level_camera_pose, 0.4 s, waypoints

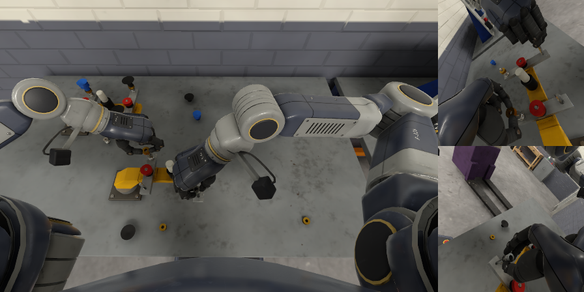R -51 427 129, -3 100 -2, -94 -4 -34, 7, tips 15 35 124, 23 59 125, 6 56 125, -10 43 56, -22 42 51. L -190 446 238, 1 100 0, -98 1 -17, 7, tips 18 -30 107, 19 -59 108, 6 -45 63, -10 -43 56, -22 -42 51. Base. Head 0 60. Camera 595, 0 87 50, 100 0 0
R487607282497600498406496466007t500500500i500500500m500500500r500500500l500500500 L452611310501600500402501483007t500500500i500500500m500500500r500500500l500500500 B500500500 E500500

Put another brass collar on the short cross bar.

R487608282497600498406496466000t501508498i500497500m500496498 L452612310501600500402501483000t500498498i501505498
